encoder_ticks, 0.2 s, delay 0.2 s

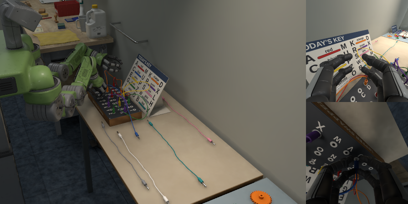R joints -58 62 2 40 24 -96 -49, 480 401 91, 28 28 -92, -71 70 0, 13, tips 18 -15 147, 18 14 146, -18 7 145, -18 -11 146. L joints 48 29 55 16 112 -117 48, 626 446 219, 68 -67 -30, -70 -71 1, 21, tips 18 19 147, 18 -19 146, -18 -19 147, -18 19 146. Torso joints 625. Base. Camera -61 -1358 1051, 40 78 -49, 89 -45 1
1387,2751,2067,2500,2320,954,1496,13,18,-15,147,18,14,146,-18,7,145,-18,-11,146,2593,2373,2679,2228,3325,716,2594,21,18,19,147,18,-19,146,-18,-19,147,-18,19,146,625,0,0,2048

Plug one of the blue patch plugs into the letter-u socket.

1387,2760,2058,2486,2316,966,1491,12,18,-15,147,18,13,147,-18,3,144,-18,-4,144,2593,2373,2679,2228,3325,716,2595,21,18,19,147,18,-19,146,-18,-19,147,-18,18,146,625,0,0,2048
